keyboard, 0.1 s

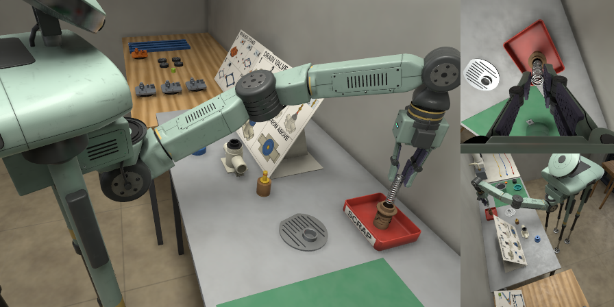R 396 443 575, 0 100 0, 97 0 -23, 19. Base. Camera 611, 1 56 83, 100 -2 0

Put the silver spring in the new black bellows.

> a10 r7 w4 x6
